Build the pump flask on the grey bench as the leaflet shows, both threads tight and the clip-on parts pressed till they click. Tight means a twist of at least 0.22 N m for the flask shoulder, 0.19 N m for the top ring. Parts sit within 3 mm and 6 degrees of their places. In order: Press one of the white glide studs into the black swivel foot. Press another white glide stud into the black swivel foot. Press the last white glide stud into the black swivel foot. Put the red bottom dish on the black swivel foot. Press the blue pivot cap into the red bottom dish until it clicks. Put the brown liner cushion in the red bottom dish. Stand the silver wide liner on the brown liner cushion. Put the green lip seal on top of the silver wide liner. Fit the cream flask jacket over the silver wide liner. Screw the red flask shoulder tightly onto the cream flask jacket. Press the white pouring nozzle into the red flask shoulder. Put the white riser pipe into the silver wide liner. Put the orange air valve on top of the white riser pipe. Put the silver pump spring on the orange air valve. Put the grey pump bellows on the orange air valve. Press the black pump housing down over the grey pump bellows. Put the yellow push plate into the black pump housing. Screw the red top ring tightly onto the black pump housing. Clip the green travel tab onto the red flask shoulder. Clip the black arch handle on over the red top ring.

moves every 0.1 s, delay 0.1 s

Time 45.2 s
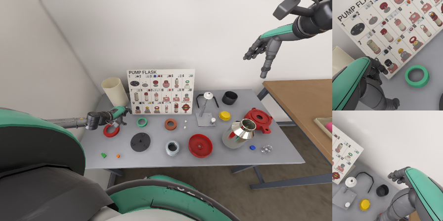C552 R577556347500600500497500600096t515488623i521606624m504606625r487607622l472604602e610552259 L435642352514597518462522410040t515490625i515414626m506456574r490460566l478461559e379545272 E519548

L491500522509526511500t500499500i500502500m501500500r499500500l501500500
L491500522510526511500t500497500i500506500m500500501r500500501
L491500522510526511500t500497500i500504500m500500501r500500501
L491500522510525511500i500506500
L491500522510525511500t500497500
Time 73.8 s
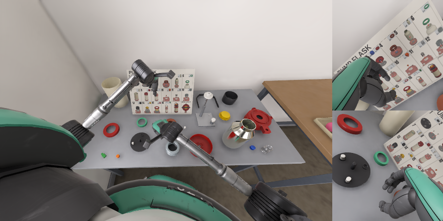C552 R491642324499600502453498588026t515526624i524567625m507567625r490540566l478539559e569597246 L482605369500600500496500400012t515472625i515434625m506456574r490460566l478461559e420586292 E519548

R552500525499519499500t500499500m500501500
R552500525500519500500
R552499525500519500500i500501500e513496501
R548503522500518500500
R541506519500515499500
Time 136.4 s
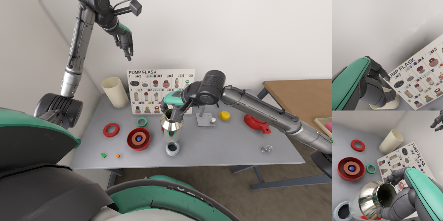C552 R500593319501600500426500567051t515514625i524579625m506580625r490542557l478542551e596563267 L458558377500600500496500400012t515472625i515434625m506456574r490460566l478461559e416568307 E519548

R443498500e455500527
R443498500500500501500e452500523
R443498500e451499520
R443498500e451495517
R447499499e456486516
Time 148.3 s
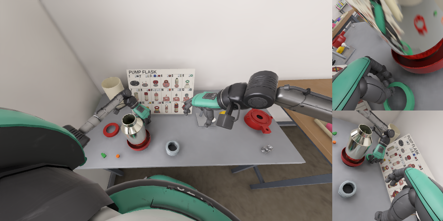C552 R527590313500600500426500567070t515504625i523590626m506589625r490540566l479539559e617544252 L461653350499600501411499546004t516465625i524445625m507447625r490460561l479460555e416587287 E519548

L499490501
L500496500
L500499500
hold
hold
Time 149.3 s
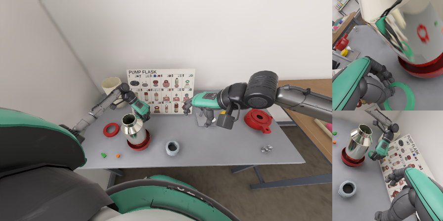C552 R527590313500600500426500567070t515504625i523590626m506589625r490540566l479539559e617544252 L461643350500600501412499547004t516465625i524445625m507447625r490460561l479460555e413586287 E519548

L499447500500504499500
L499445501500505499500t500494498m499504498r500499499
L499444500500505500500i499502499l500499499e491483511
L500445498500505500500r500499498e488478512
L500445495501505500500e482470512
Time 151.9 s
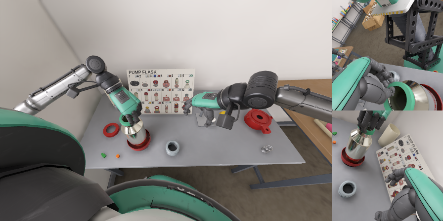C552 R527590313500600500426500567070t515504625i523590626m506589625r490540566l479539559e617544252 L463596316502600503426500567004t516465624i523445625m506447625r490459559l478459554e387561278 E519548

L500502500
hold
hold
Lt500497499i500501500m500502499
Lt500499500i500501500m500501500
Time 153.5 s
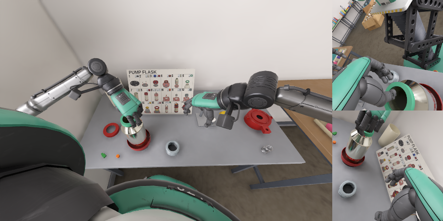C552 R527590313500600500426500567070t515504625i523590626m506589625r490540566l479539559e617544252 L463597316502600503426499567021t515471625i524435625m506435625r490460564l478461559e387561278 E519548

L500491500r500499501
L496488503t500505500i500494500m500494500r500499501
L488490508t500507500i500492500m500492500
L484495512t500504500i500496500m500496500
L484498513t500507500i500494500m500494500
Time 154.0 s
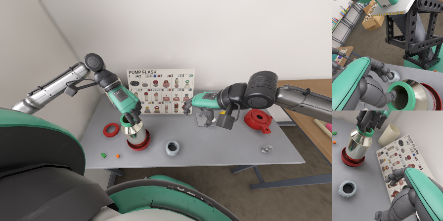C552 R527590313500600500426500567070t515504625i523590626m506589625r490540566l479539559e617544252 L460593318502600503426500567033t515477625i524429625m506429625r490460566l479461559e386560278 E519548

L488500509499500500500t500507500i500494500m500494500
hold
hold
hold
hold
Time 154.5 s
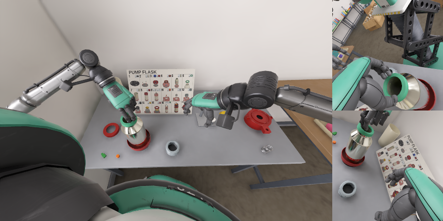C552 R527590313500600500426500567070t515504625i523590626m506589625r490540566l479539559e617544252 L456593321503600502426500567046t515484625i524423625m506423625r490460566l479461559e386559278 E519548

L500499500
L500500501
L500503501
L500507500
L500509499
L500509499
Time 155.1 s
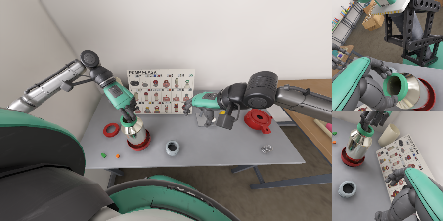C552 R527590313500600500426500567070t515504625i523590626m506589625r490540566l479539559e617544252 L456594321502600503426500567046t514484625i524423625m506423625r490460566l479461559e386560278 E519548

hold
hold
L499505501501500500500t501500500i500499501
hold
L500505501
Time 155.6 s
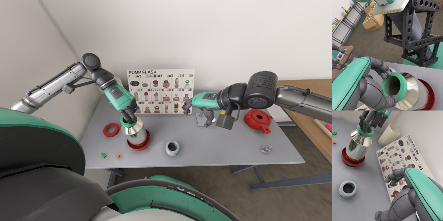C552 R527590313500600500426500567070t515504625i523590626m506589625r490540566l479539559e617544252 L456596321503600502426501567046t515484624i524423625m506423625r490460566l479461559e386560277 E519548

L500501501
L500495501
L500485501e498491503
L500472500
L500468499
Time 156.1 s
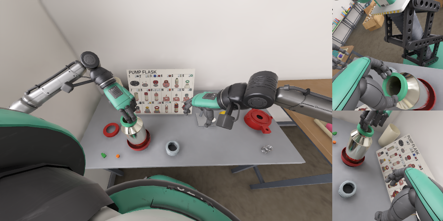C552 R527590313500600500426501567070t515504625i523590626m506589625r490540566l479539559e617544252 L456592321503600503426500567047t515484625i524422626m506423625r490460566l479461559e385558278 E519548

R500500499 L500475499
L500485500
hold
L499498500
hold
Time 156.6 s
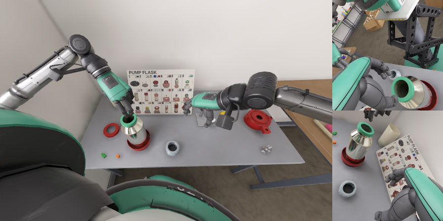C552 R527590313500600500426500567070t515504625i523590626m506589625r490540566l479539559e617544252 L456583321503600503426500567047t515484625i524422626m506423625r490460566l479461559e385556280 E519548

hold
R500493500 L502496505500496500500
R500485500 L504492513500490500500
R500473499 L507485524499482500500
R499466498 L510481532499476500500
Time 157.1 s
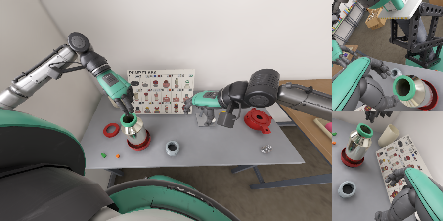C552 R527587313500600500426501567070t515504625i523590626m506589625r490540566l479539559e617542252 L457581325503600503420500560047t515484625i524422626m506423625r490460566l479461559e386554282 E519548

R499469499 L511479539500471500500
R499478499 L512480542500469500500
R500489499 L513482544500469500500
L513484544500469499500
L513488545500469499500
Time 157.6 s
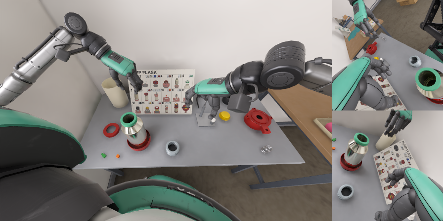C552 R527576313500600500426500567070t515504625i523590626m506589625r490540566l479539559e617538253 L462572342501600502402501520047t515484625i524422626m506423625r490460566l479461559e389553289 E519548

L513491546500468500500
R500500500 L514494547500468500500
L514496547501468500500
L514499548501469500500
L514501548501469500500
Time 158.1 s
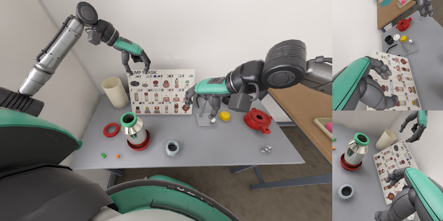C552 R527576313500600500426501567070t515504625i523590626m506589625r490540566l479539559e617538253 L468568367500600501408501462047t515484625i524422626m506423625r490460566l479461559e400556301 E519548

L514503547501468500500
L514506546501468500500
L514509546500468500500
L514511546500469500500
L514514545501469500500
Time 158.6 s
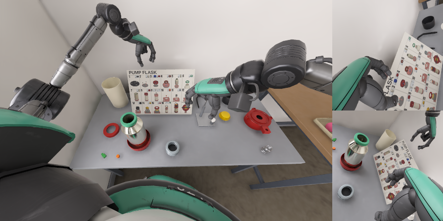C552 R527576313501600500426501567070t515504625i523590626m506589625r490540566l479539559e617538253 L474571391500600500440500420047t515484625i524422626m506423625r490460566l479461559e415557312 E519548

L513516544501469500500
L512519542501469500500
L512520539500471500500
L510517530501477501500
L507512520501485501500
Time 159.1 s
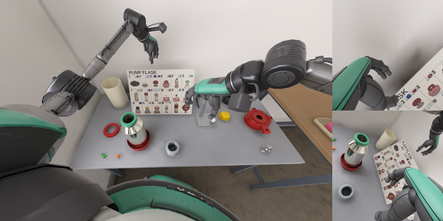C552 R527576313501600500426501567070t515504625i523590626m506589625r490540566l479539559e617538253 L479578410501600499483499402047t515484625i524422626m506423625r490460566l479461559e430556319 E519548

L503506509501492501500
hold
R499500500501500500500
R500500500 L499500500
hold
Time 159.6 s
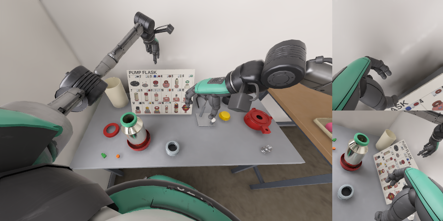C552 R526576313500600500426500567070t515504625i523590626m506589625r490540566l479539559e617538253 L481582415500600500497500400047t515484625i524422626m506423625r490460566l479461559e437555320 E519548

B500502504
B501505517
B502510534
B502514551
B502518563
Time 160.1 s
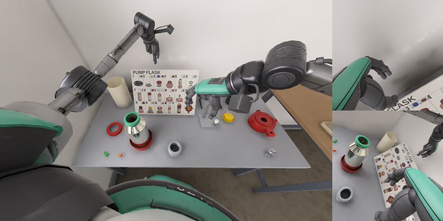C552 R526576313500600501426500567070t515504625i523590626m506589625r490540566l479539559e616538253 L480581415499600500497500400047t515484625i524422626m506423625r490460566l479461559e436555321 E519548

B502519571
B503519571
R500499499 B502518566
B502515555
B501511539
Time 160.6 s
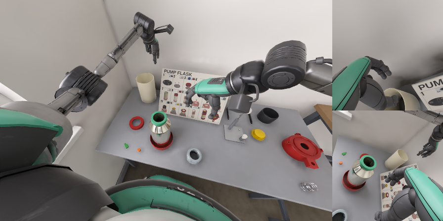C552 R527576313500600500426500567070t515504625i523590626m506589625r490540566l479539559e617538253 L481582415500600500497500400047t515484625i524422626m506423625r490460566l479461559e437555320 E519548

B501506520
hold
hold
hold
hold
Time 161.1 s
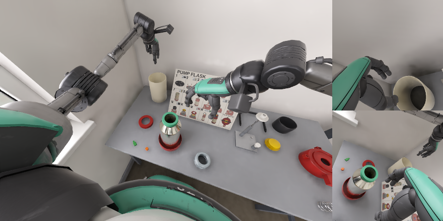C552 R526576313500600500426500567070t515504625i523590626m506589625r490540566l479539559e617538253 L481582415500600500497500400047t515484625i524422626m506423625r490460566l479461559e437555321 E519548

hold
hold
hold
hold
Li500499500
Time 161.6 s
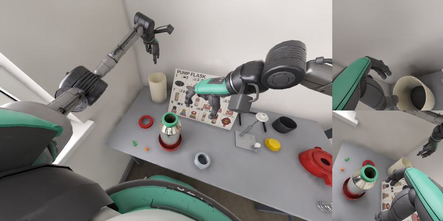C552 R527576313500600500426500567070t515504625i523590626m506589625r490540566l479539559e617538253 L481582415500600500497500400047t515484625i524422626m506423625r490460566l479461559e437555320 E519548

Lt499510501i500487499m500493500r499500503l500500501
Lt498527498i499470494m500481498r499497520l500501511
Lt499540490i498460487m499463491r495465546l497487536
Lt501540482i497465484m498458485r495422538l493448542
Lt500525484r496418514l487418513
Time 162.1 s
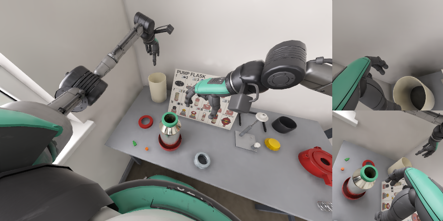C552 R527576313500600500426500567070t515504625i523590626m506589625r490540566l479539559e617538253 L481582415500600500497500400096t514518620i522386617m506393620r487442605l478456587e437555320 E519548

Lt501512491i499490493r502452494l494434490
Lm499494496r503484493
Lt501502497r502492495l502492492
L500502500500499500500l501496495
L500507500500497500500l500496495
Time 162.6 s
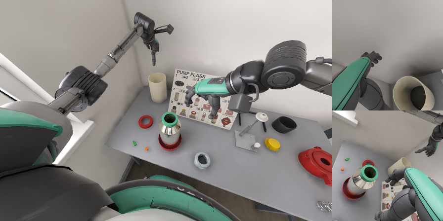C552 R527576313500600500426500567070t515504625i523590626m506589625r490540566l479539559e617538253 L481582415500600500497500400096t515536607i521371607m504371609r487373607l470379589e437555320 E519548

L501516500500493500500t500499501m500501500r500500501
L501528500500488500500t500496503i500502501m500502501r500501501l500499499
L501537500500485500500t500500501i501500500m501500500r500502502l500500501
L501541499500484500500t500496503i500502502m500501501r500501501
L501538499500487500500t500492505i500505503m500503501
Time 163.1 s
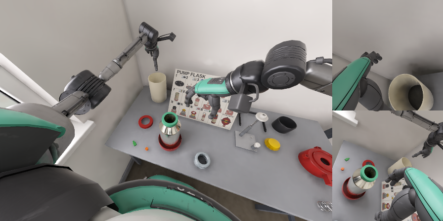C552 R527576313500600500426500567070t515504625i523590626m506589625r490540566l479539559e617538253 L481592415500600500511500401096t515534608i521372608m504371609r487370606l470376584e439559319 E519548

L501528499t500501500i500499500m500500501
L500516500i500499500
L500506500t500505497i500498499m500499500
hold
hold
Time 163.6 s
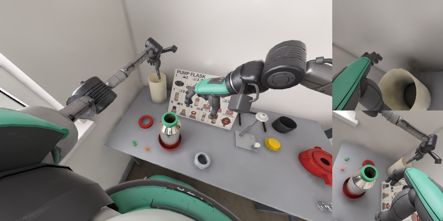C552 R527576313500600500426500567070t515504625i523590626m506589625r490540566l479539559e617538253 L481604415500600500522500403096t515535608i521372609m504372610r487371606l470376585e442563318 E519548

L500506500
L500513500
L499522499500499500500
L500524499t500499500r500501500
L499524499
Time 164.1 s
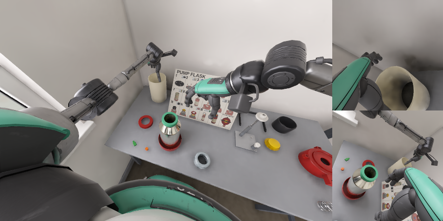C552 R527576313500600500426500567070t515504625i523590626m506589625r490540566l479539559e617538253 L481611415500600500523500403096t515535608i521372609m504372610r488371606l470376585e443565317 E519548

L500518500i500500501
L500510500
hold
Li500501500
Lt500499501i500505503m500503502r500502502l500501501
Lt500497504i500506505m500505504r500504504l501503503
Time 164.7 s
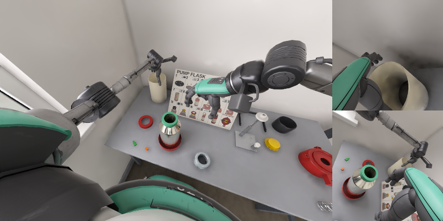C552 R527576313500600500426500567070t515504625i523590626m506589625r490540566l479539559e617538253 L481616415500600500523500403096t515534608i521373610m504372610r488372606l470376585e444566317 E519548

Lr500504504
Lt500497503i500505504m500504504r500505504
Lt500497502i500506504m500504504r500505504l501501501
Li500506504m500505504r500505504
Lt500497502i500505504m500506504r500505504l500501501
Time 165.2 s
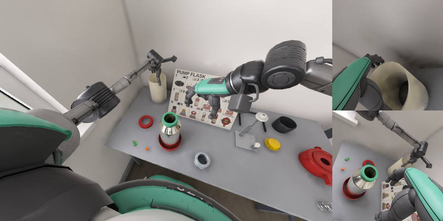C552 R527576313500600500426500567070t515504625i523590626m506589625r490540566l479539559e617538253 L481616415500600500523500403096t515529613i521381616m504378616r488378612l471379588e444566316 E519548

Lt500497502i500505504m500506504r500505504l500501501
Lt500497502i500507504m500505504r500506504
Lt500497502i500503501m500505503r500506504l500500501
Lm500506503r500507503l499496497
Lt500501499m500506503r500507503
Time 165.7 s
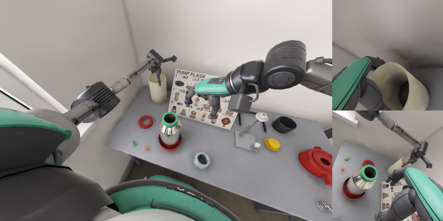C552 R527576313500600500426500567070t515504625i523590626m506589625r490540566l479539559e617538253 L481616415500600500523500403096t515525616i521387621m504387622r488387619l471380589e444566317 E519548

Lt500495502i500506503m500502500l500501501
Lt500484505i500512504m500505500
Lt500472508i500517505m500508500r500503501l501502502
Lt500471508i499518505m500509501r500505501l501502502
L500497500t499471507i499519505m500511502l501502502
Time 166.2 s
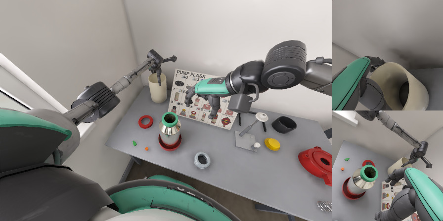C552 R527576313500600501426500567070t515504625i523590626m506589625r490540566l479539559e617538253 L481616415500600500523500403096t516521618i521390621m504389622r488393621l471382591e444566317 E519548

L499491500l500502502
L500486500r501506502
L500482500t498472506r501505501l500502502
L500485500
hold
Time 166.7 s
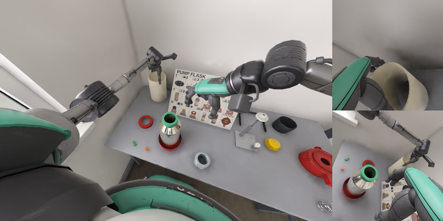C552 R527576313500600500426500567070t515504625i523590626m506589625r490540566l479539559e617538253 L481611415500600500523500403096t516521618i521390621m504389623r487393621l472385594e443565317 E519548

L500497500
Lt498473506m500512502l500501501
hold
R501500500 L500498499
R506500501 L500493498t497474506l500501501
R514500502 L500485495e492496501
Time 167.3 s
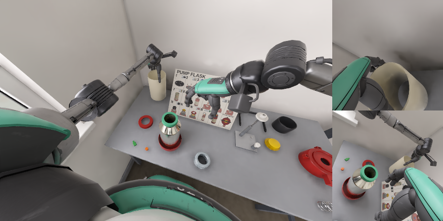C552 R527576313500600500426500567070t515504625i523590626m506589625r490540566l479539559e617538252 L481610415500600500523500403096t516521618i521390621m504389623r487393621l472386596e443565317 E519548

R528499505 L501471491
R541499508 L503458487l500501501
R551499510 L503448484
R555500511 L504444482
R553500511 L503442482
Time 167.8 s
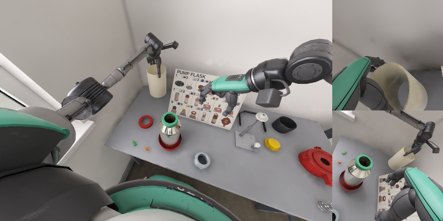C552 R544576317500600501426500567070t515504625i523590626m506589625r490540566l479539559e623539240 L482592409500600500523500403096t515521619i521390621m504389623r487393621l472388597e437561318 E519548

R548500510 L504443482l500508505
R535500507 L503442482e497480507
R523499505 L503442482t497475505l500501500
R510500502 L503442482l500499500
L504443480
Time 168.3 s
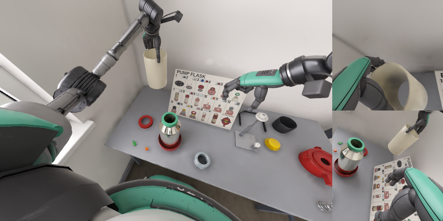C552 R563575321500600501426499567070t515504625i523590626m506589625r490540566l479539559e624538234 L484564401500600500523500403096t515520619i521389621m504388623r487392621l472393600e436552321 E519548

L505445475
L506449469t497476505m500513502r501506502l500503502
R500499499 L508457461e500483503
L511465454500501500500e485470502
L512476448t497477505i499520505r502508502l500502501e468459498
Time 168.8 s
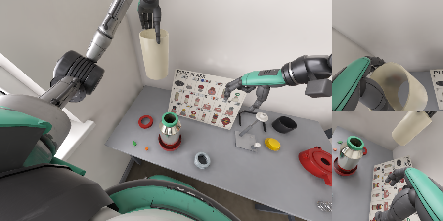C552 R563576321500600500426500567070t515504625i523590626m506589625r490540566l479539559e624538234 L487540386501600500523500403096t515520619i521389621m504388623r487392621l472395602e436542323 E519548

L511486444e466454495
L511495442e471458492
L512498442t497477505r501508502l500498499e480463492
L512499442e486466492
Re500500501 L512500441e492467492
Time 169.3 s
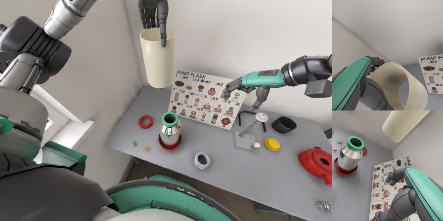C552 R563576321500600501426500567070t515504625i523590626m506589625r490540566l479539559e624539234 L494536358501600501523501403096t515521619i521390621m504388623r488392621l471396602e423523320 E519548

L512500441t497478505l500501501e497466492
L512502442e502471494
R500499500500500500500 L512505443e507473495
R500500500 L512513446e508472494
L509525462e503474492
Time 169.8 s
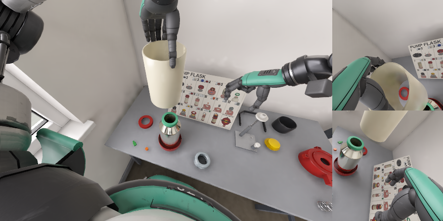C552 R563576321500600500426500567070t515504625i523590626m506589625r490540566l479539559e624538234 L500537330502600500523500403096t515521619i521390621m504388623r488392621l471397603e424508317 E519548

L505536479e499481492
L501534493e497489494
L500522498t496479504e497491495
L500510500e498494497
Le500496498
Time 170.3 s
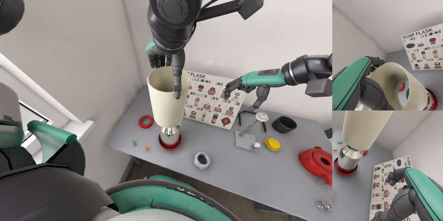C552 R563575321500600500426500567070t515504625i523590626m506589625r490540566l479539559e624538234 L502551322502600500523499403096t515521619i521390621m504388623r488392621l471397603e424501314 E519548

hold
hold
Lt496480504m500514502r502509502
L501501500499501500500
L504505499498501500500
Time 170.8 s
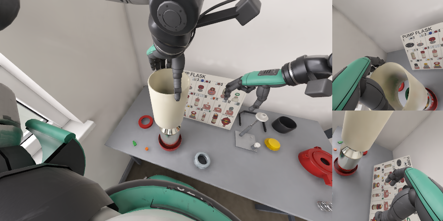C552 R563576321500600500426500567070t515504625i523590626m506589625r490540566l479539559e624538234 L503552322502600499523499403096t515521619i521390621m504388623r488392621l471397603e424501313 E519548

L505514499498500500500
L504526499
L501536499
L500542499
L500545499
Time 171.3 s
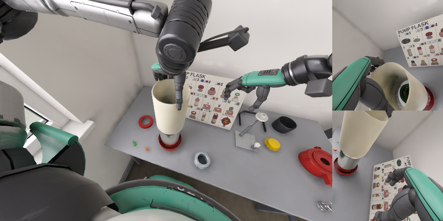C552 R563576321500600500426500567070t515504625i523590626m506589625r490540566l479539559e624538234 L504565322502600497523497403096t515521619i521390621m504388623r488392621l471397603e427507317 E519548

L500546499e508516508
L500546499t496481504i499521506m500514503e508517508
L500546499e509519508
L500545499499500499500e509520507
Re500500500 L500544499e509520507
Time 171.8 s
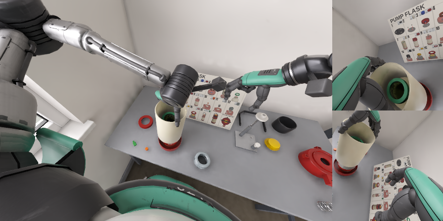C552 R563576321500600500426500567070t515504625i523590626m506589625r490540566l479539559e624538234 L504589322501600497523497403096t515521619i522389622m504388623r488392621l471397603e431516321 E519548

L500536499e508517505
L501525499
L500514500
hold
hold
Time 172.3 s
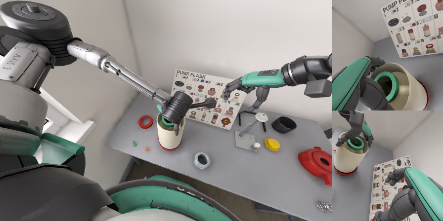C552 R563576321500600500426500567070t515504625i523590626m506589625r490540566l479539559e624538234 L504602322502600497523496403096t515521619i522389622m504388623r488392621l471397603e434522323 E519548

hold
hold
L499502500501500499500
L498506501502500498500
L498509501t497481504i498522505m501515502r501510503
L499510501
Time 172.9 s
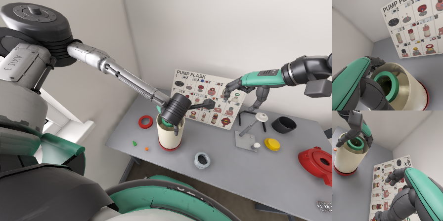C552 R563576321500600500426500567070t515504625i523590626m506589625r490540566l479539559e624538234 L504603322503600498523498403096t515521619i522389622m504388623r488392621l471397603e433523323 E519548

L500510500
L501511499
L500510499
L500508500
L500504500
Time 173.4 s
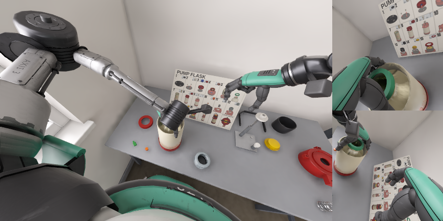C552 R563576321500600500426500567070t515504625i523590626m506589625r490540566l479539559e624538234 L503609322503600499523498403096t516521619i521390622m504389623r487393622l471397603e435526323 E519548

hold
hold
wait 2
L500502500
L500505500
L500507500
